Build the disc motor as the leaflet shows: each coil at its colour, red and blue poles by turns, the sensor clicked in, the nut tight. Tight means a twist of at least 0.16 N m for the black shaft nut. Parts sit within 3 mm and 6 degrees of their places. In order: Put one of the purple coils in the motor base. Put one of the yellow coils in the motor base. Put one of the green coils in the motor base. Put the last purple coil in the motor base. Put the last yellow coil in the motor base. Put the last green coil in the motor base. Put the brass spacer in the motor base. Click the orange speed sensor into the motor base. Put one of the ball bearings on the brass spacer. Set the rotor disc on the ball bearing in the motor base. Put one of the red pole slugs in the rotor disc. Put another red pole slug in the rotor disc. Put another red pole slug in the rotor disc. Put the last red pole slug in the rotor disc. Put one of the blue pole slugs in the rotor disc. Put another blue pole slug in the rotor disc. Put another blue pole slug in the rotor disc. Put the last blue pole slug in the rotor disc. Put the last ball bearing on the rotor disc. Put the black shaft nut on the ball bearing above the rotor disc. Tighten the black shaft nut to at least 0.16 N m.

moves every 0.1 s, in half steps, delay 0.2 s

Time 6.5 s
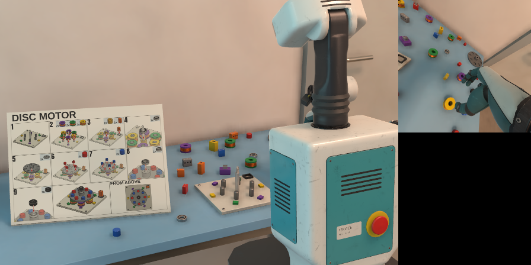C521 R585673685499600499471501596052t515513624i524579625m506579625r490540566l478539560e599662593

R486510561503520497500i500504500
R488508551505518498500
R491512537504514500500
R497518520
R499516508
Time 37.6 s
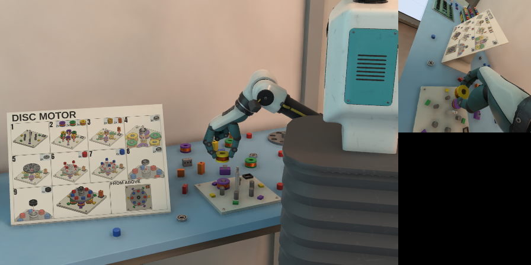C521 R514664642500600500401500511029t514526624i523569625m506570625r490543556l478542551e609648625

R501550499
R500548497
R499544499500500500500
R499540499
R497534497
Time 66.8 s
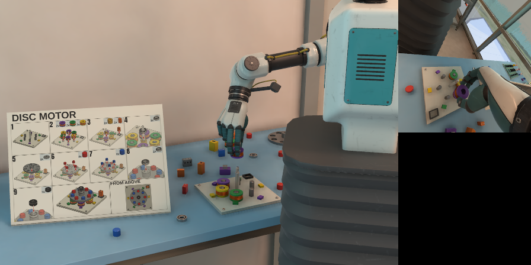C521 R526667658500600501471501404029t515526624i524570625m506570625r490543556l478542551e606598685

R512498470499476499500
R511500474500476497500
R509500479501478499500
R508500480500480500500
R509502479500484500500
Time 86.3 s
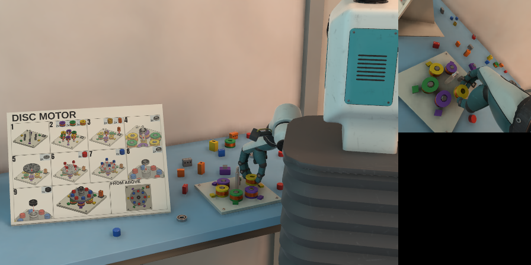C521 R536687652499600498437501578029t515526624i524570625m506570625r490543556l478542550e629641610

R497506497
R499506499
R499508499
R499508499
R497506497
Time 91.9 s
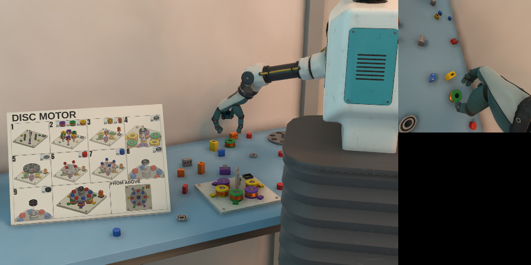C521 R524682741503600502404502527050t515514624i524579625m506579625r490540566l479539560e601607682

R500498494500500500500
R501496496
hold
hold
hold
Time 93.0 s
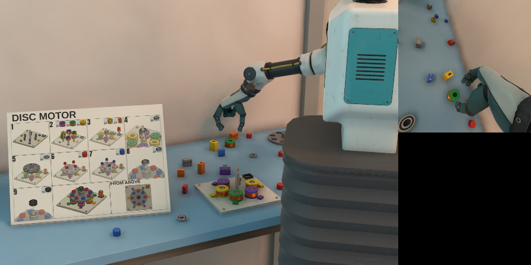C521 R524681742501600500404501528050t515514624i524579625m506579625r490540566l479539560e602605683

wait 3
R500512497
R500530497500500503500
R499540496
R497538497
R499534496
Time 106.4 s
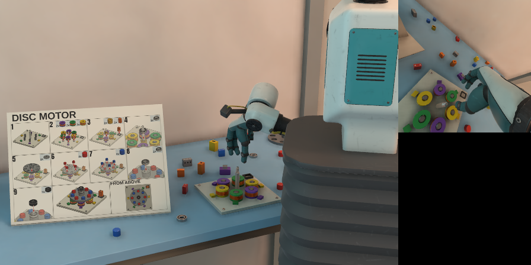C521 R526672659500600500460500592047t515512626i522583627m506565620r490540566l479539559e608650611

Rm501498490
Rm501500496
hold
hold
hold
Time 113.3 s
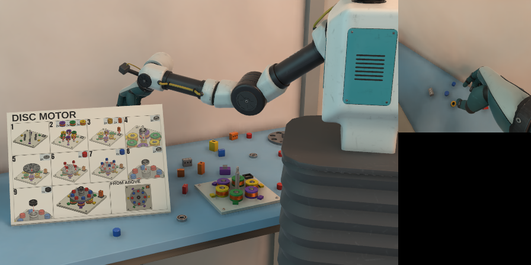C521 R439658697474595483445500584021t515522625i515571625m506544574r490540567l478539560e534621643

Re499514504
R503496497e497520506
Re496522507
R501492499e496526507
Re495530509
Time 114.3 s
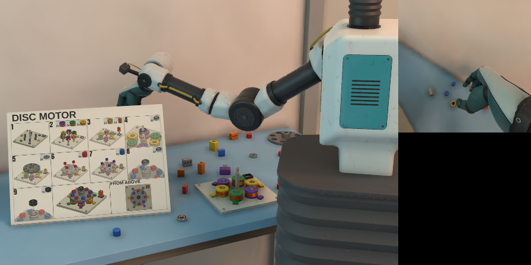C521 R439658697474595483446500584021t515522625i515571625m506544574r490540567l478539560e532632645

Re490532510
Re487532510
Re489528509
Re489524509
Re492520509
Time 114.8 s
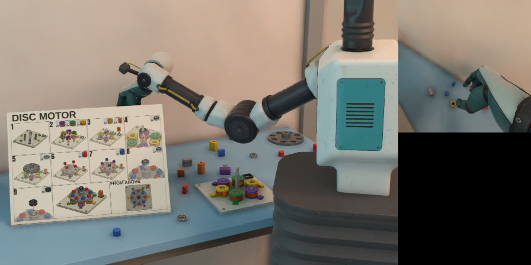C521 R439658697474595483445500584021t515522625i515571625m506544574r490540567l478539560e530642647

R503498497e493518507
Re494512506
hold
hold
hold
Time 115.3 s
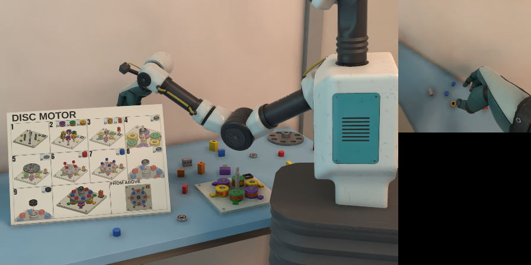C521 R439658697474595483445500584021t515522625i515571625m506544574r490540567l478539560e527648648

hold
hold
hold
R501502496
R501522496500498500500
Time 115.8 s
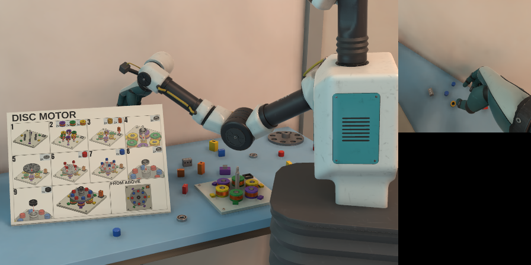C521 R439658697474595483445500584021t515522625i515571625m506544574r490540567l478539560e527648648

R500542494
R500550497
R500544497
R503540497
R503534497
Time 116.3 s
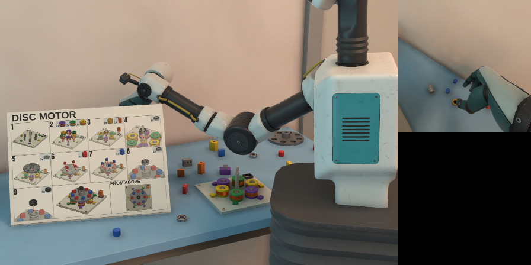C521 R439667697475595483445500583021t515522625i515571625m506544574r490540567l478539560e529651647

R501536499
R501538499
R503540497
R503534497
R501518499
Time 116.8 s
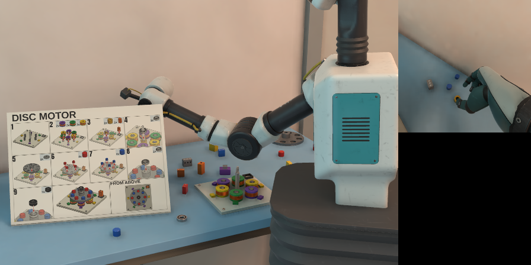C521 R439678697475595483445500583021t515522625i515571625m506544574r490540567l478539560e532654646

hold
hold
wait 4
R501514496
R501530496500500503500
R501538496
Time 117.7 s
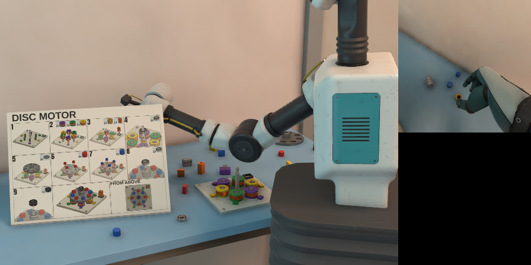C521 R439682697474595483445500583021t515522625i515571625m506544574r490540567l478539560e533656645

R501534499
R501532499
R500528497
R501514496
hold
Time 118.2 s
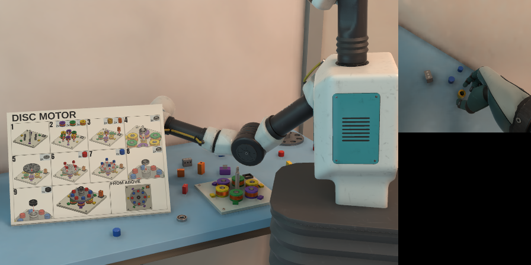C521 R438693697474595483445500583021t515522625i515571625m506544574r490540567l478539560e534658644

hold
R501496499t500507500i500494500
Rt500513500i501488500
Ri501488500
Rt500506499i500495499r500500499l500500499
Rt501510497i501491497m500500497r500500497l501501498
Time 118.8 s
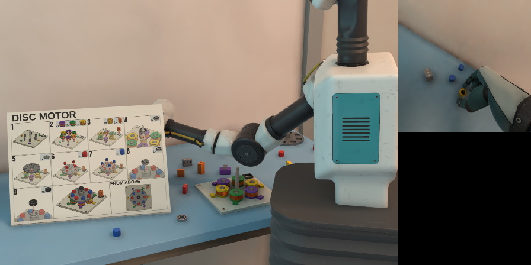C521 R438694697473595483445500583013t515527625i515567626m506544574r490540567l478539560e534658644

Rt502516494i503485494l501500497
Rt502517494m500500497r500500497l501501497
Rt501517494i502483494m500500497r500500497
Rm500500497r500500497l501500498
Rt501516495m500500497r500500497l500500498
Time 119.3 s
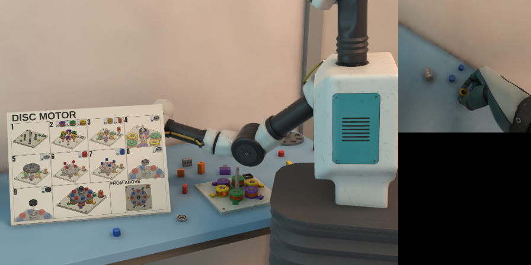C521 R438694697473595483445500583006t515532624i516563625m507544571r490540564l479539557e534658644

Rm500500497r500500497l500500498
R503492497
R503476497i503484495m500500497r500501497l500501498
R501454499
R501434499m500500497l500501498
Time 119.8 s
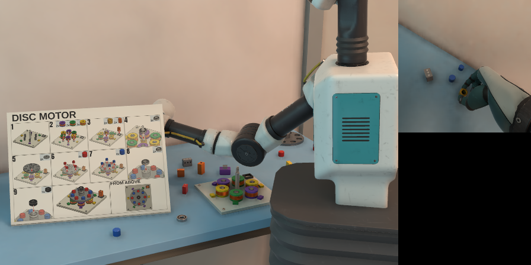C521 R438694697473595483445500583007t515532624i515563625m507544567r491540559l479540554e534658644

R501426499
R501432499m500501498r499501499l500501499
R501440499
R503452497
R503456497t502516495r500501499l500500499
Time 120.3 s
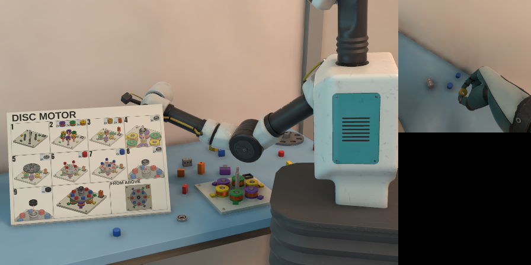C521 R438679697473595483445499583007t515532624i516563625m507544563r490541557l479541552e533655646

R504466493500498500500
R507472487500494500500
R514480480500486500500
R518488473500480500500
R523494464500476500500
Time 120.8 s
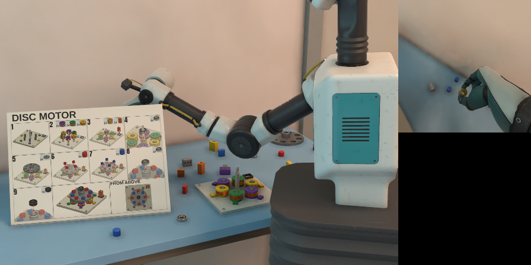C521 R439669696474595482443499582007t515532624i516563625m507545563r490542556l478542551e531653647

R530492457500470500500
R533494451500466497500
R534492447500464497500
R538492440500460500500
R541492437500456500500t503517495r500501500
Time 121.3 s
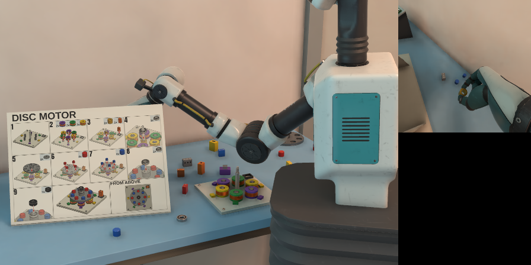C521 R446668686479595477425500566007t515532624i516563625m507545563r490542556l478542551e539659649

R538492443499460499500
R533492451499466499500
R525494460499474499500
R516496474499482499500
R508496486499490501500
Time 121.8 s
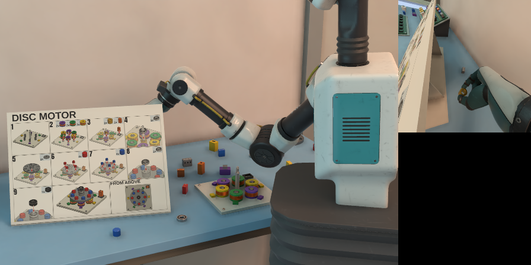C521 R456667671489595472407500536007t516532624i516563625m507545563r490543556l478542551e548663652

R504496493
hold
hold
R501496499
B494499502
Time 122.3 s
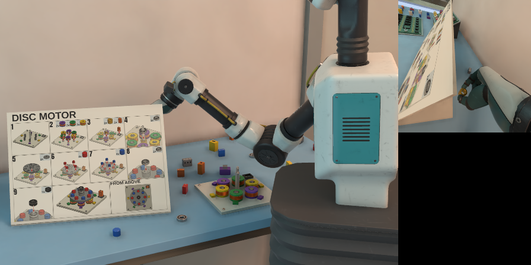C521 R458667667491595470404500527007t516532624i516563625m507545563r490543556l478542551e550663654

B484498505
B473496509
B463494512
B453493514
B446492517
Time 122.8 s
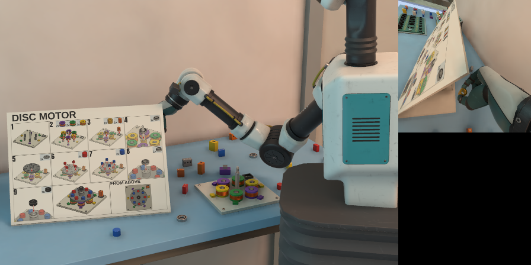C521 R464667665492595470403500526007t516532624i516563625m507545563r490543556l478542551e556663653

B441490519
B437489520
B435489520
B436490521
B438490520
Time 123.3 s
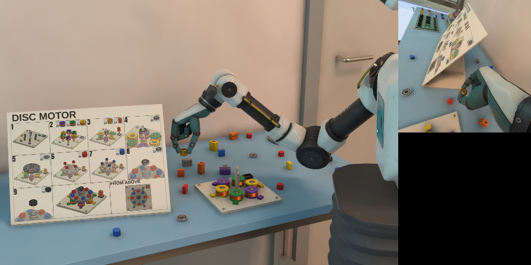C521 R490667656494595469402500519007t516532624i516563625m507545563r490543556l478542551e580663651

B442491518
B448492516
B455493515
B464494512
B475496508
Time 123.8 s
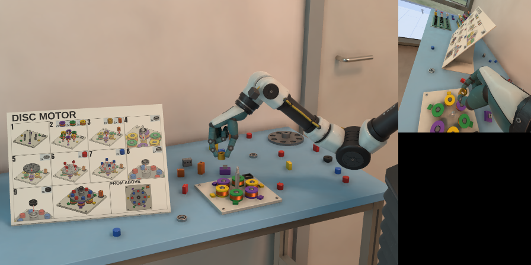C521 R516666648496595469401500512007t516532624i516563625m507545563r490543556l478542551e606663649

B486498504
hold
hold
hold
hold
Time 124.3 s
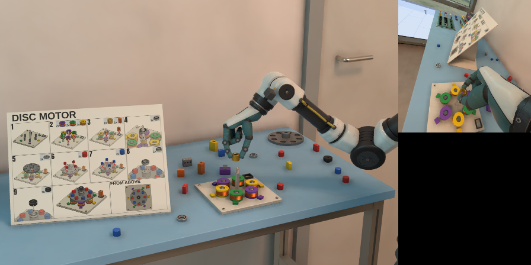C521 R523667646497595469401500510007t516532624i516563625m507545563r490543556l478542551e616663649

hold
hold
hold
hold
hold
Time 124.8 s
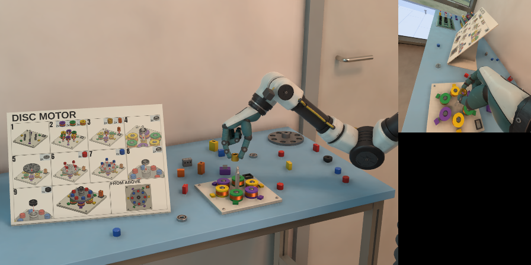C521 R523667647497595469401500510007t516532624i516563625m507545563r490543556l478542551e616663649

hold
R508504501
R516512505500502500500
R514516505
R506514501
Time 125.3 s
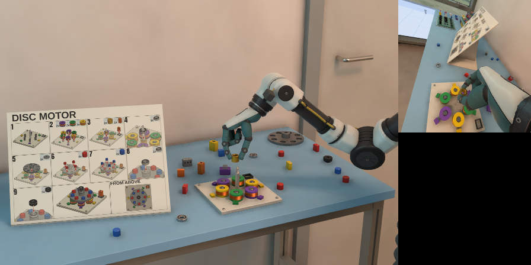C521 R524668647497595469401500510007t516532624i516563625m507545563r490543556l478542551e617663649

hold
R500500497
hold
hold
hold
hold
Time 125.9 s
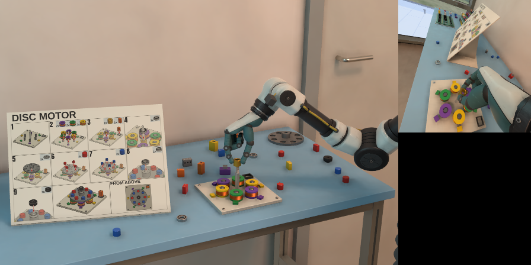C521 R525671647497595469401500511007t516532624i516563625m507545563r490543556l478542551e620665650

hold
R503496498503500500500
R505498496504500502500
R505502496504500502500
R503504498
R503506498
R502508499
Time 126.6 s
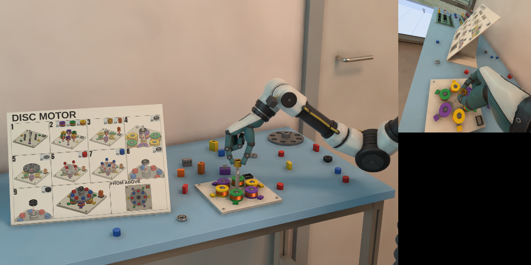C521 R525672647496596471401499511007t516532624i516563625m507545563r490543556l478542551e620665650

R502508499
R502506499
R503508498
R503508498
R502506499
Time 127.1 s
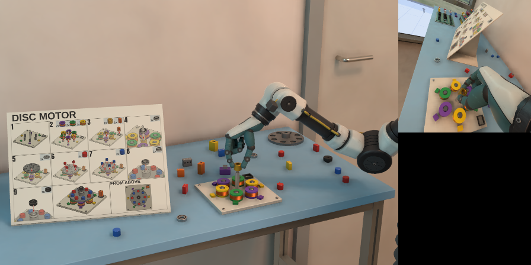C521 R525675648496596471401499511007t516532624i516563625m507545563r490543556l478542551e622666649

R502506499
R500508497
R502508496
R503508498
R503508498
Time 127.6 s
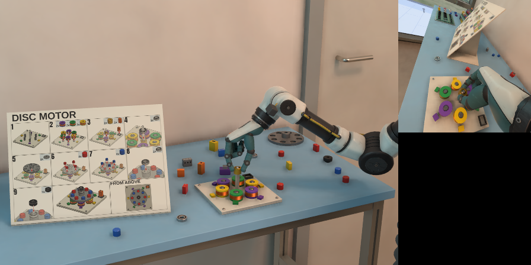C521 R525678648496596471401499511007t516532624i516563625m507545563r490543556l478542551e623667649

R503508498t502515495i502483494
R503508498
R503508498
R503508498
R502508499
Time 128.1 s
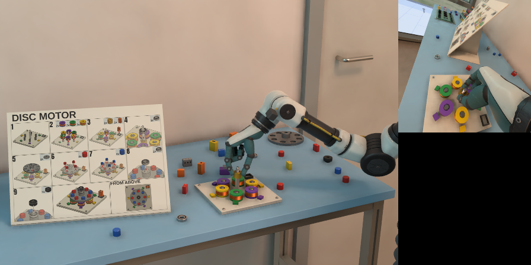C521 R525681647496596471401499511007t516533624i515563625m507545563r490543556l478542551e624668648

R502508499
R503508498
R503508498
R503508498
R503508498
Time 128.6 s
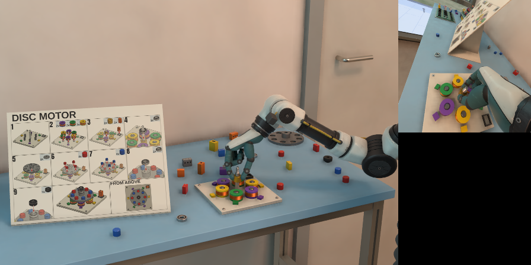C521 R525684647496596471401499511007t516533624i515563625m507545563r490543556l478542551e625669648

R503508498
R503508498
R502508499
R502508499
R503508498
